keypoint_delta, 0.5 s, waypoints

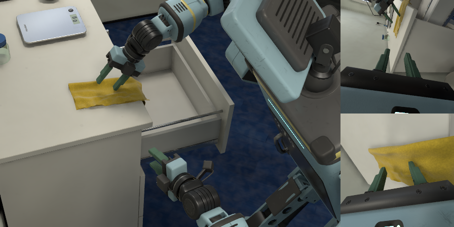R -118 1210 1326, -56 81 -16, 78 58 21, 54. L 32 1165 984, -55 21 81, 11 98 -17, 36. Camera 2064, 5 71 70, 100 -6 0

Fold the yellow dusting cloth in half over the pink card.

R510504532504498479507502495 L499500501501501500501501500
